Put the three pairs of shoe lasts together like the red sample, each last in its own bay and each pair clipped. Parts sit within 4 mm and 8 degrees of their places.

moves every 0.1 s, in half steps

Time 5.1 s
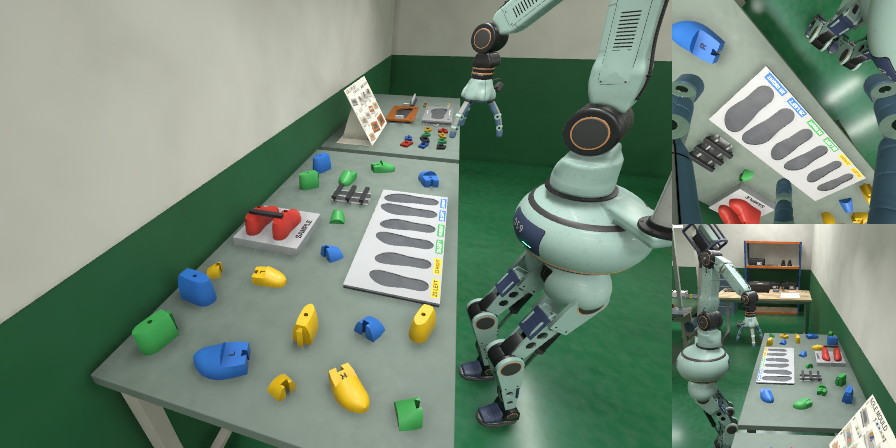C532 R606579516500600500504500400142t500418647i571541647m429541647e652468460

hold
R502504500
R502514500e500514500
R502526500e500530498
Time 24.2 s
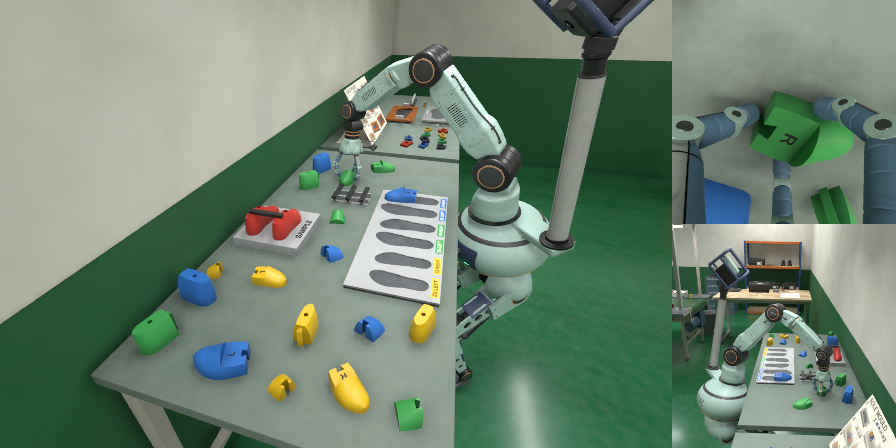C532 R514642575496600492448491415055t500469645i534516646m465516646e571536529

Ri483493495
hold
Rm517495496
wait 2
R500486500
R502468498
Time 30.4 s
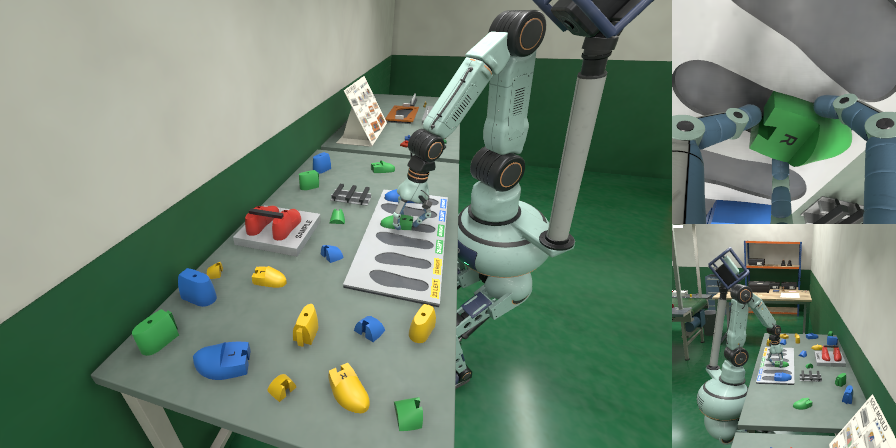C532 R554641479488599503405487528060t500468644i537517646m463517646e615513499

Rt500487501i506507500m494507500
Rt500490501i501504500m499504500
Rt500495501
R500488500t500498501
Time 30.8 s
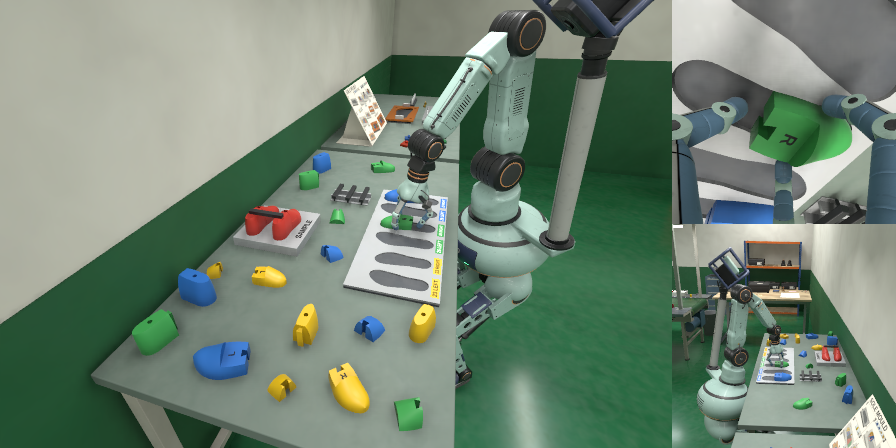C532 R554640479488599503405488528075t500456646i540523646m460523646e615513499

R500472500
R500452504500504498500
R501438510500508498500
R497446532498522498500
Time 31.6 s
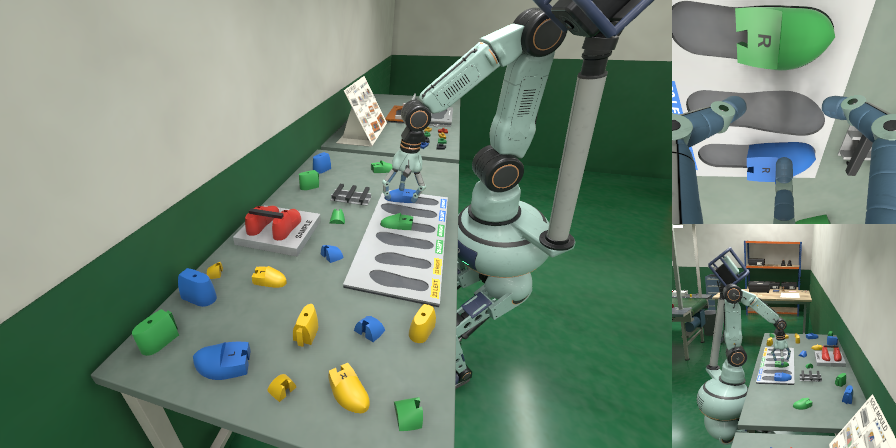C532 R553625500495600502428495569075t500455646i539523646m460523646e627513497

R487498585500556476500t500499500i501500500
R489500577501552484500
R491502575502550498500
R495502577503550508500
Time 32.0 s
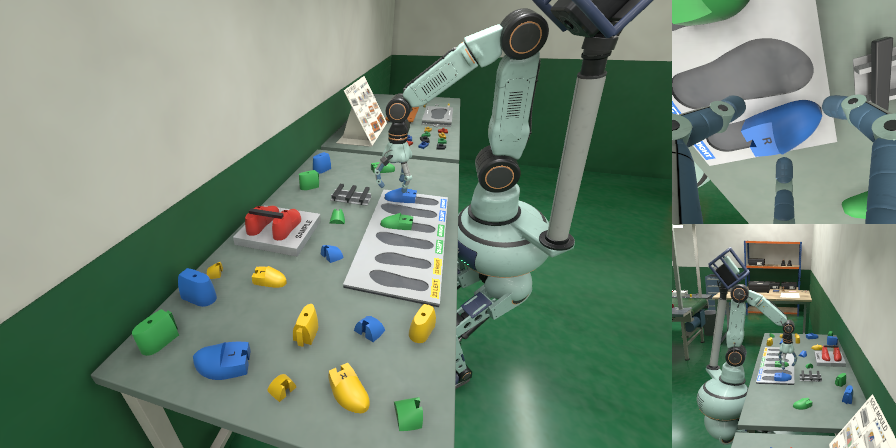C532 R550625517504600500460501592076t500454646i540523646m460523646e617513494

R495504579505552514500t500499500i501501500m499500500
R490504595505562512500
R488502612505572506500t500498500i501501500m498501500
R487504622502578498500
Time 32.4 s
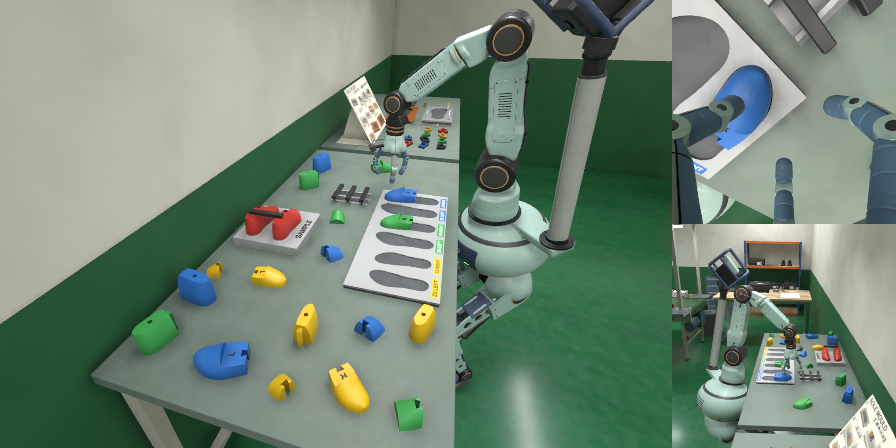C532 R548625539498600502509498600078t500453646i541524646m459524646e610514495

R487504622502580496500
R487504622504580496500
R487504624504582496500
R487504624506582495500
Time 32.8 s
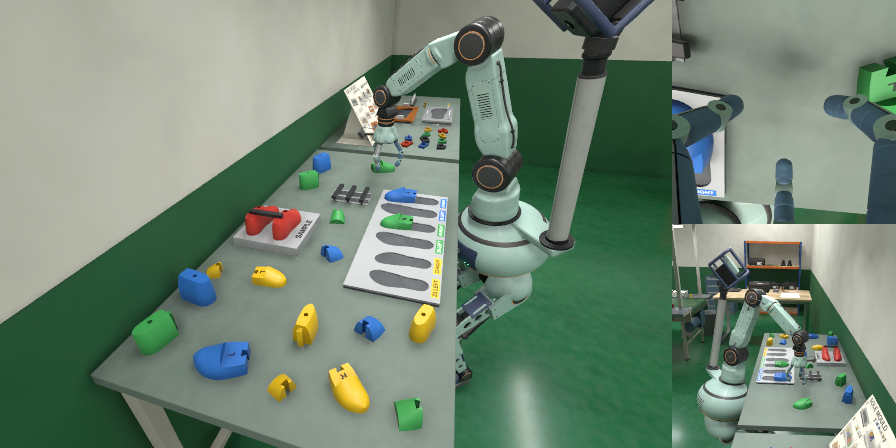C532 R545626566503600501565497576079t500452646i541524646m459524646e596518508

R487506626505580493500
R488508617506576495500
R487512608508570495500
R491516581506554495500
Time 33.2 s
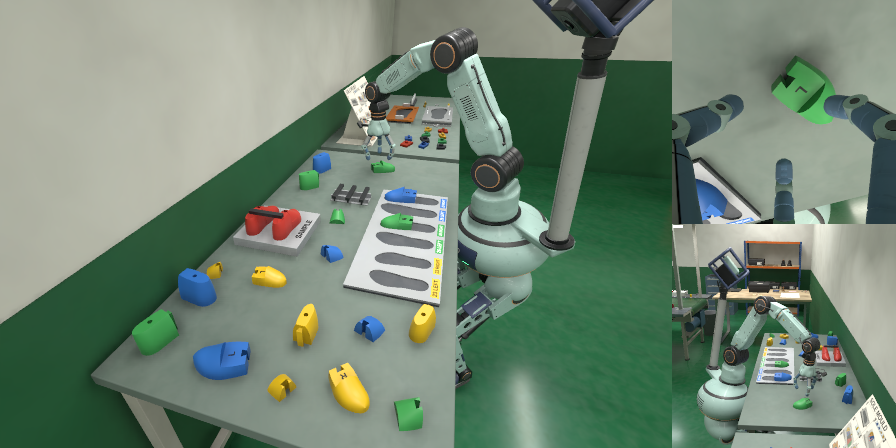C532 R543627590508600501595492531079t500452646i541524646m459524646e585525525

R494518549504532498500
R496512522504516500500
R499506506
hold
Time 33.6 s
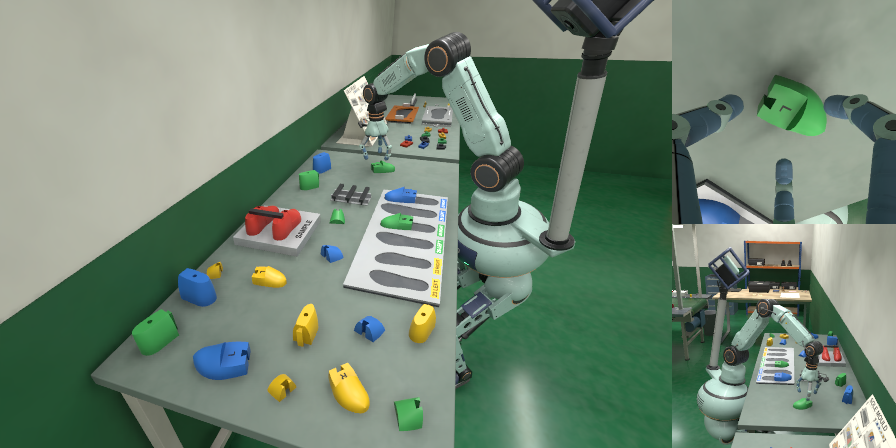C532 R543629595508600502597491521079t500452646i541524646m459524646e583528530

hold
R498512500
R498526500
R498544500
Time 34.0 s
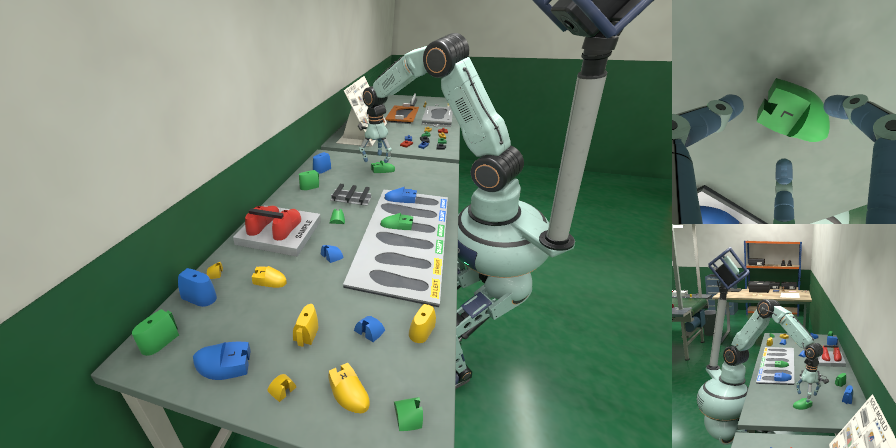C532 R542633595508600502597491521079t500452646i541524646m459524646e582529531

R498554500
R498546500
R500532498
R502516498
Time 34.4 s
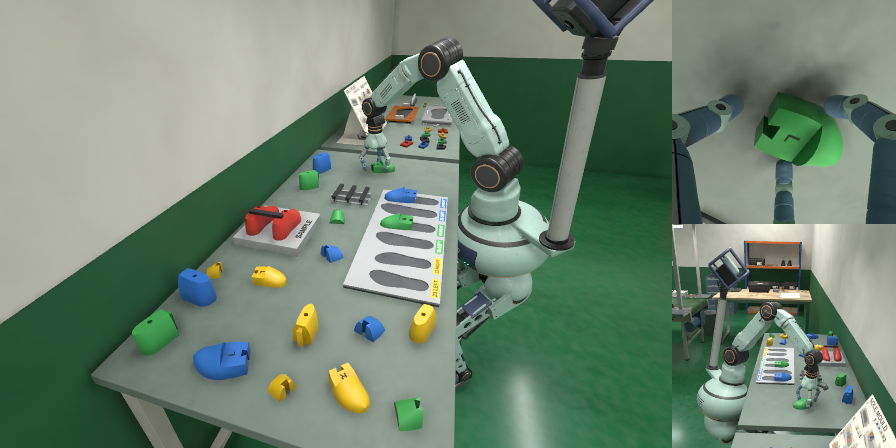C532 R542642595509600502597491521079t500452646i541524646m459524646e579532534

hold
hold
Rt500506500i495497500m505497500
Rt500512500i490494500m510494500
Rt500512500i490494500m510494500
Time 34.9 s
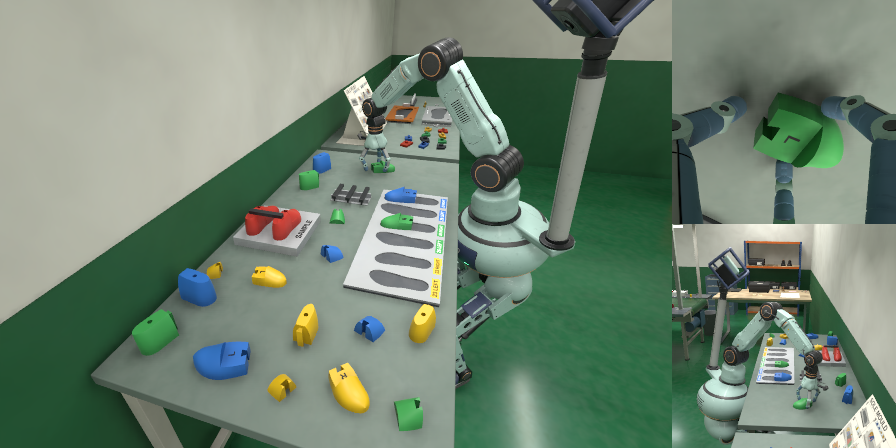C532 R542642595508600502597491521070t500457646i537522646m462522646e579532534

Rt500511500i490494500m510494500
Rt500502500i499500500m501500500
Rt500501500i494498499m506498499
Rt500504498i488495497m512495497
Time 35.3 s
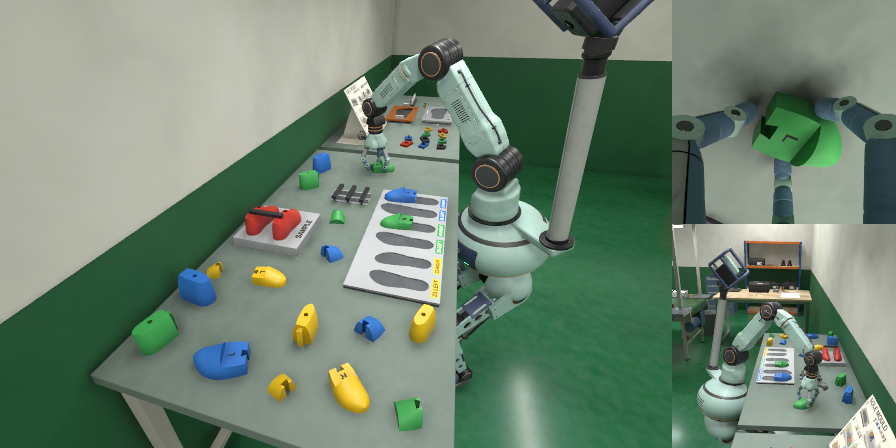C532 R542642595508600502597491521060t500465646i535519647m465519647e579532534

Rt500510497i482491495m518491495
Ri483492495
Rm517494495
Rt500503499i483495495
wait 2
R498486500
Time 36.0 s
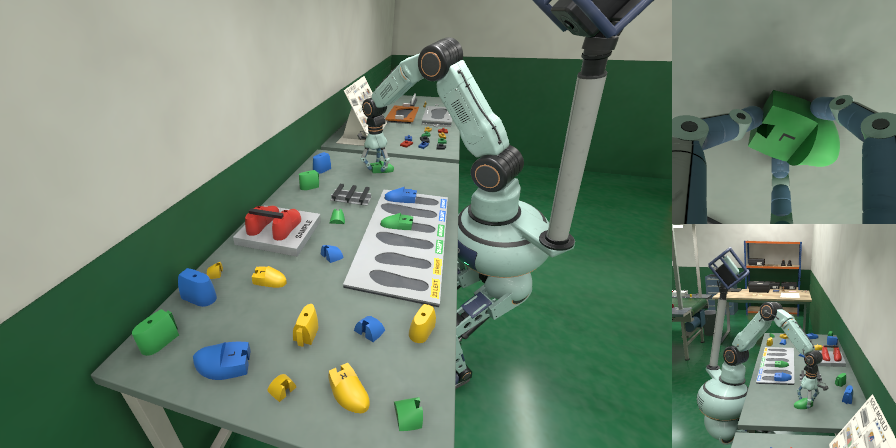C532 R542642595508600502597491521052t500472644i534515646m466515646e579532534

R500470498
R501454488500496500500
R504446472500492500500
R505450443498484500500m517496495
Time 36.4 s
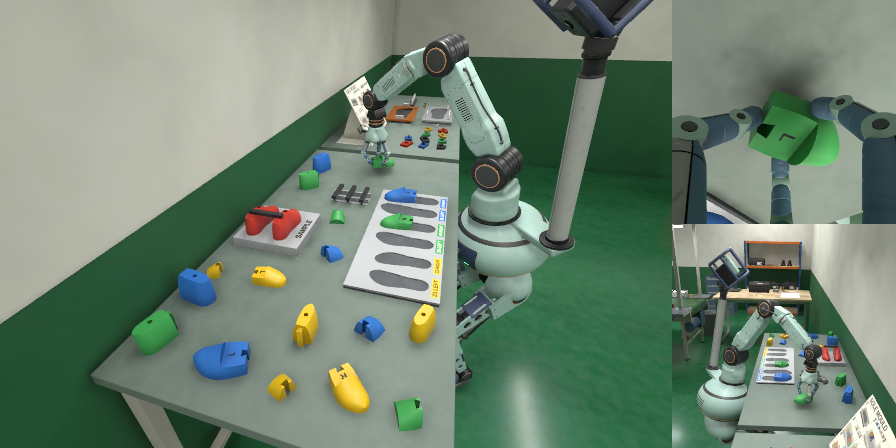C532 R543633592508600503597492524052t500472644i534515646m466515646e582528529

R507460417498474500500
R507464399498468502500
R510466389496462502500
R512468387496458500500
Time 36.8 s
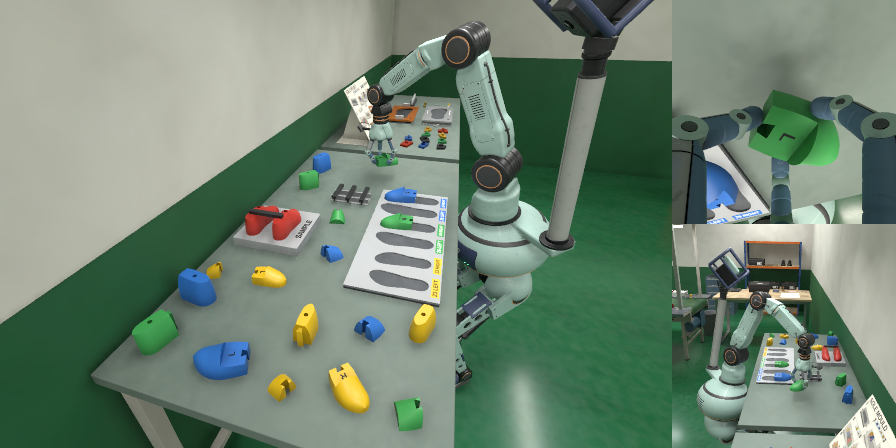C532 R544625571506600503589493546052t500472644i534515646m466515646e591520513

R510472385496454500500
R508482383496448502500
R506492383496444502500
R506496383496440502500i482496495
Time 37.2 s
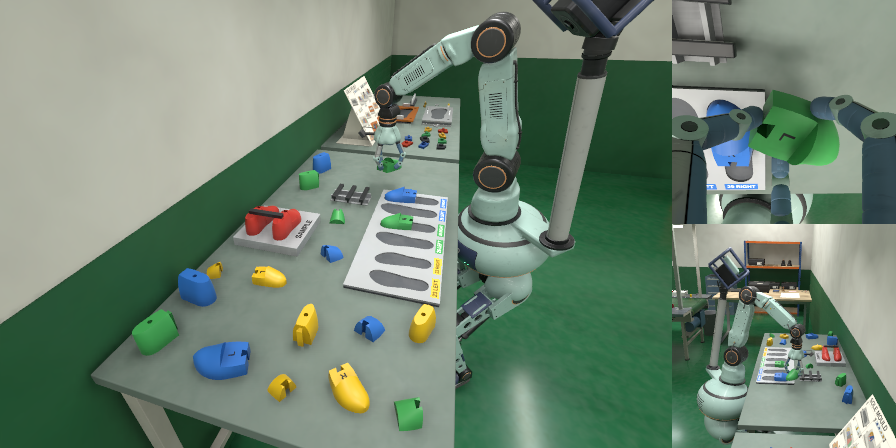C532 R546621545503600504565495576052t500472644i534515646m466515646e605515498

R504498387496436502500
R501498396496438500500
R498500406496442498500
R490500413496444496500
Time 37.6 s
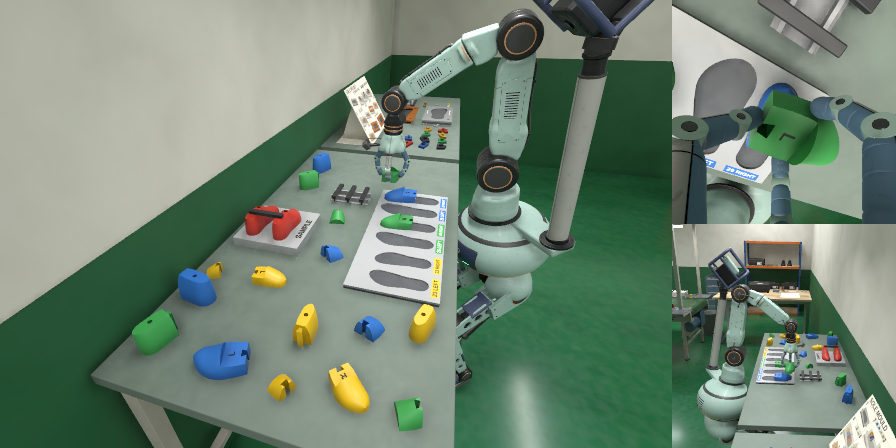C532 R546621522501600504524496597052t500472644i534515646m466515646e615513494

R487498417496446496500
R485498423498448504500m517497495
R489500425499448510500
R494502410499438508500
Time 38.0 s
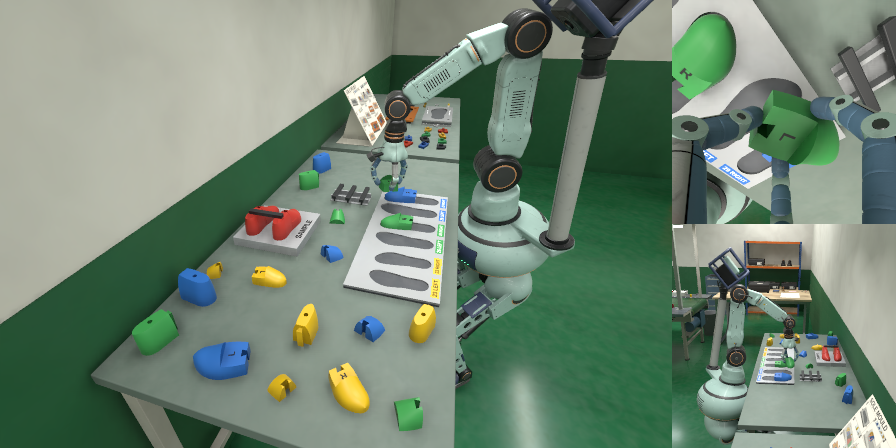C532 R544621505498600504484496599052t500472644i534515646m466515646e619513496

R495504394501426506500
R502504383502420504500
R514502382504418504500
R522502386504418504500
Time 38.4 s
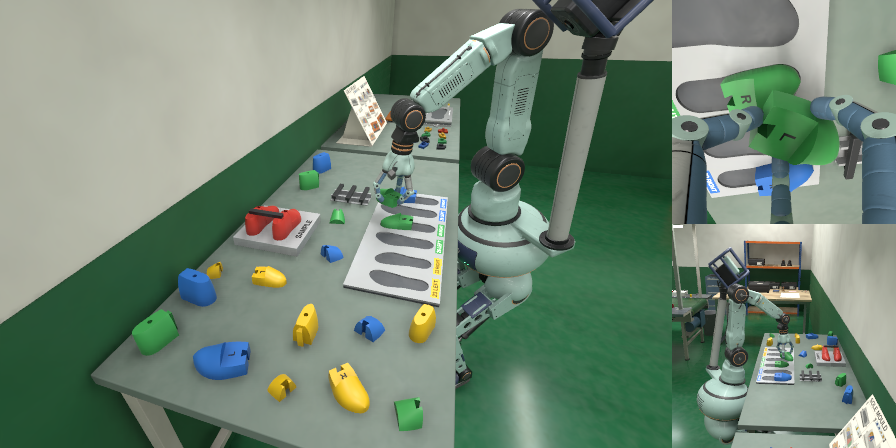C532 R544621481492600504433492574052t500472644i534515646m466515646e620513500

R522504390504422504500
R516512410502438502500
R508522431502456502500i482497495
R502544458500474500500m517497496
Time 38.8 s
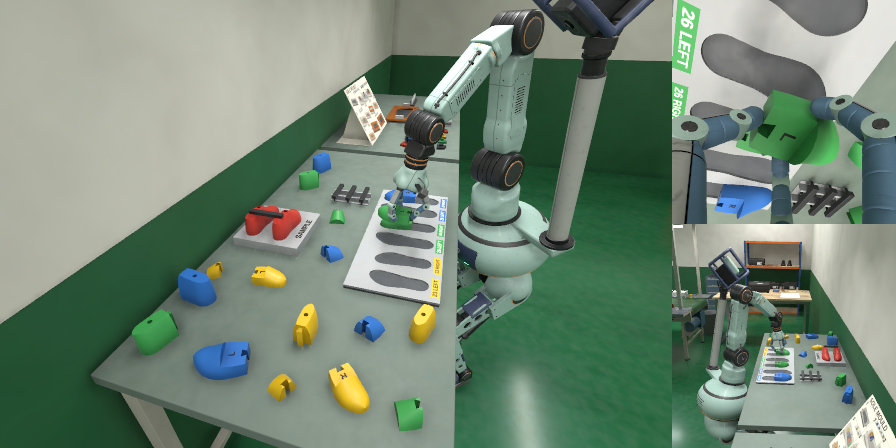C532 R548624461488599504407488535052t500472644i534515646m466515646e614513500

R500560478500486500500
R501554490
R502536496
R500518500498500500500m518497495
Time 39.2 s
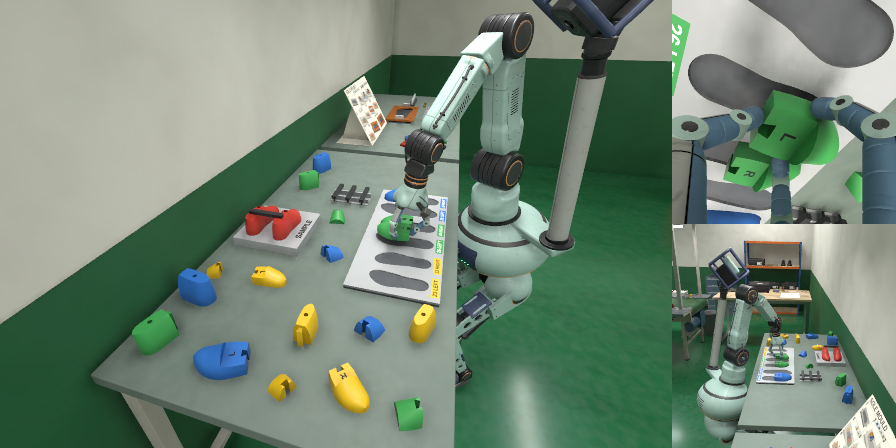C532 R548635458488599503405488529052t500472644i533515646m466515646e607515495

R500506500
hold
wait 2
R500500500
R500502500500500502500
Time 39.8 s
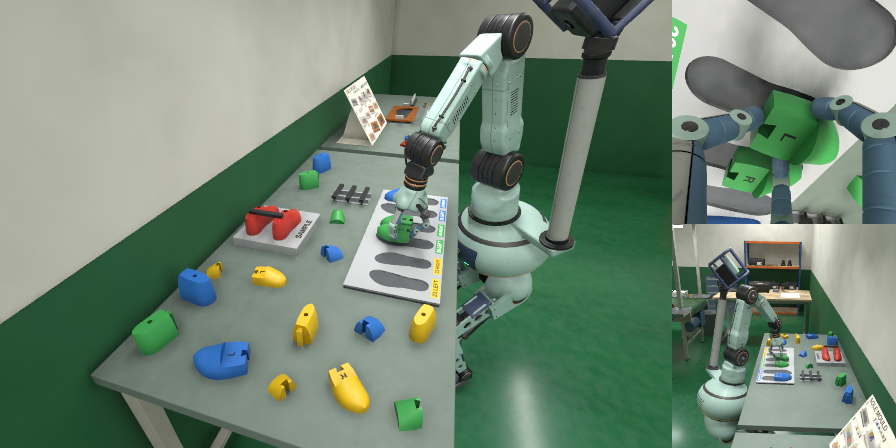C532 R548636458488599503405488529052t500472644i533515646m466515646e607515495

R500504500
R500506500
R498508500
R500510500i481497495
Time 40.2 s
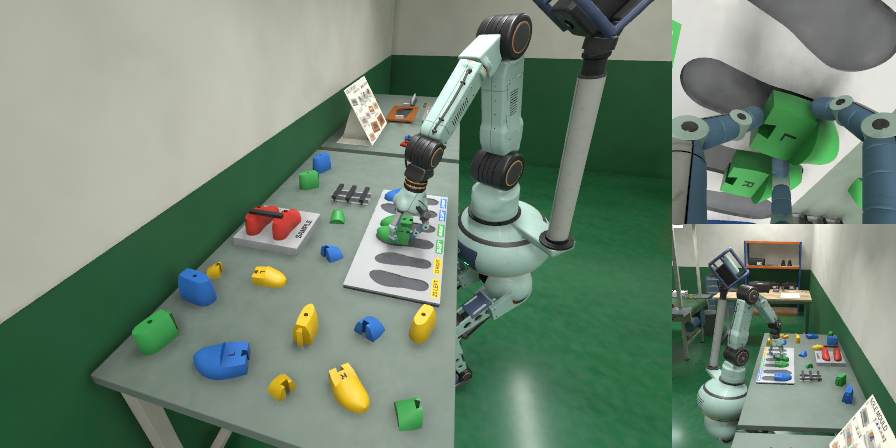C532 R548638458488599503405487529051t500472644i533515646m466515646e606515494

R500510500
R500508500
R500508500
R500506500m518498495
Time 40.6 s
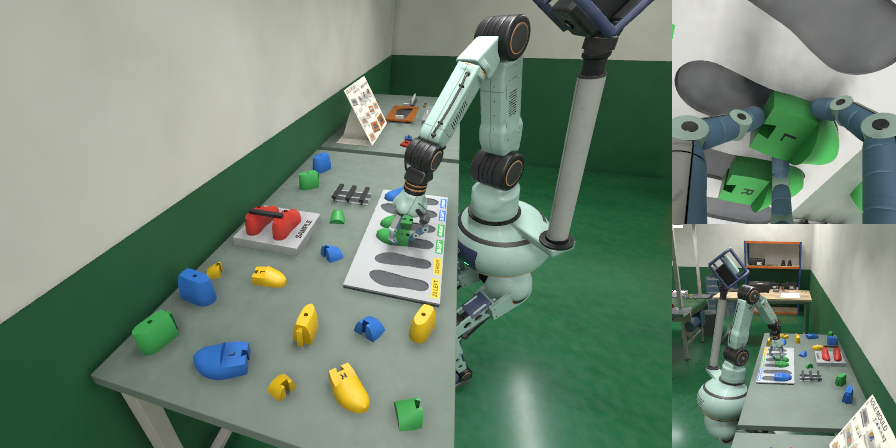C532 R548640458487599503405487529051t500472644i533516646m466515646e604516493

R500504502
R500504502
R500502500
R500500500
hold
R500500500
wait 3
Rt500501500i487496497m512497498
Ri496499499m504499499
Rt500499500i501501500m499501500
Rt500497500i503502500m497502500
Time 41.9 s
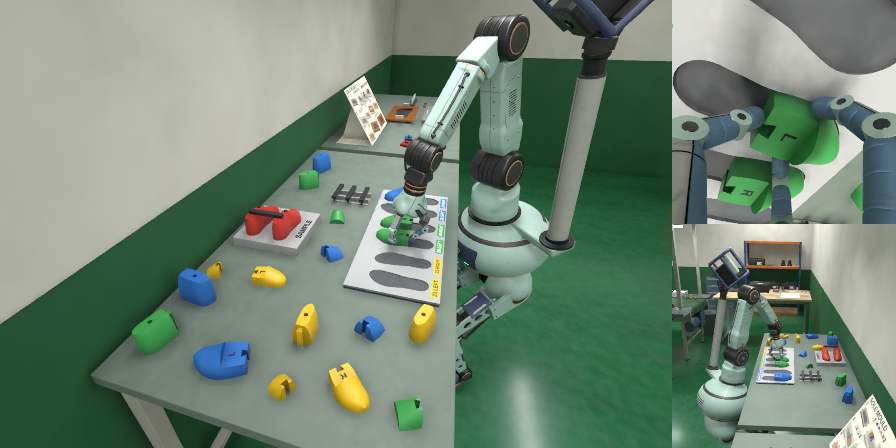C532 R548640458487599503405487529053t500472644i535516646m465516646e604516493

Rt500493500i504503500m496503500
Rt500486501i507507500m493507500
Rt500487502i504506500m495506500
Rt500491502i501503500m499503500
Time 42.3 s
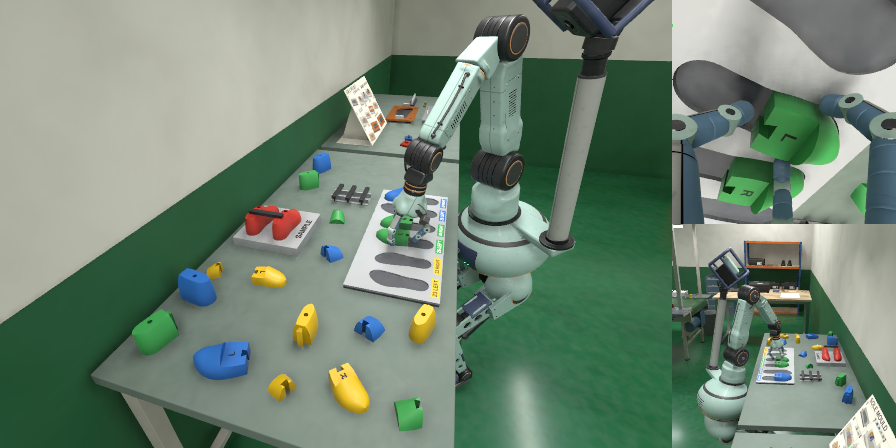C532 R548640458487599503405487529072t500460645i540521646m459522646e604516493

Rt500496501i499501500
hold
R500496500t500499500
R500484500t500499500m501500500
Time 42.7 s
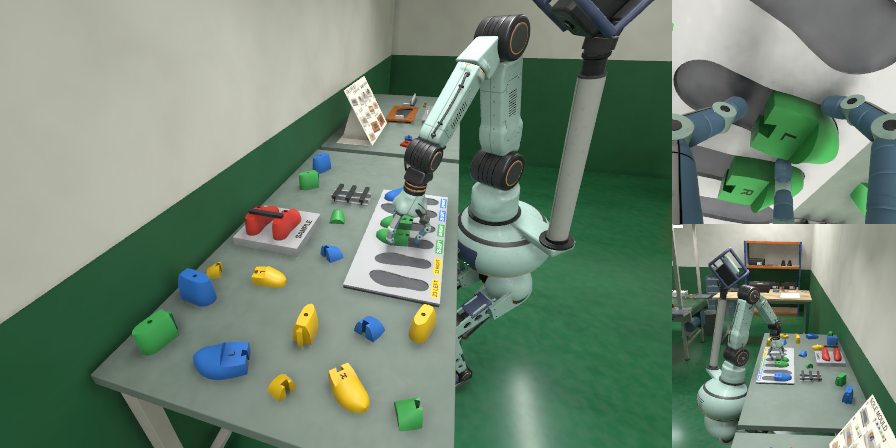C532 R548639458487599503405487529074t500456646i539522646m460522646e604516493

R500470500
R496450502500504500500
R489440509500508500500
R478452526498518500500
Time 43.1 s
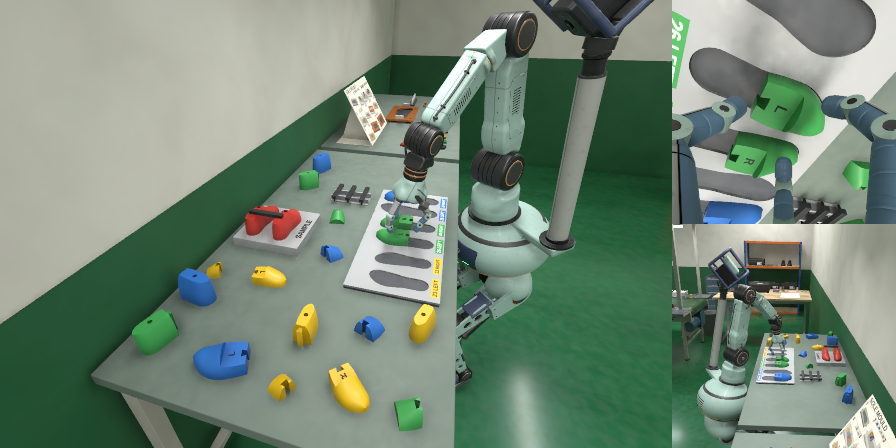C532 R546629459487599503406487533074t500455646i539522646m461522646e610514497

R464470543496530500500t500501500i498499500m502499500
R445484565494544499500t500505500i494497500m506497500
R433494580494556499500t500501500i499500500m501500500
R427498587494562501500
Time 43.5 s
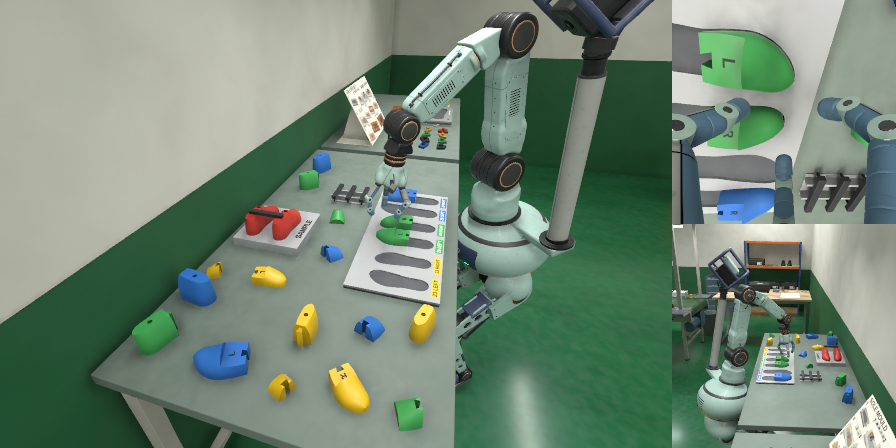C532 R534625474489599502424491565068t500458646i536521646m464521646e610514497

R425498589494564501500i501501500m499501500
R425498589496564500500
R423498589496564500500t500501500i498499500m501499500
R423498589496564500500t500505499i494496499m506497499
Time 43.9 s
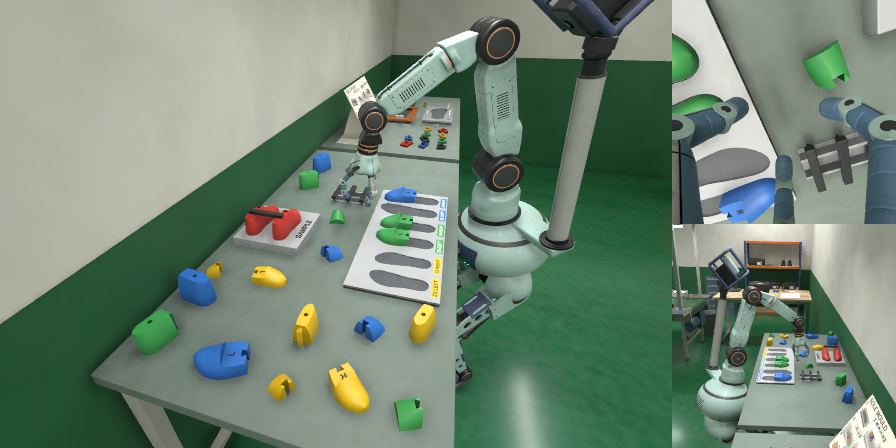C532 R517625494491600502463495593069t500457646i537521646m463521646e599517495

R426498591496564498500t500500501i500499500m501500500
R424496591496564500500t500504500i495497500m505497500
R423496589496562500500t500499501i502501501m498501501
R424496591496564500500
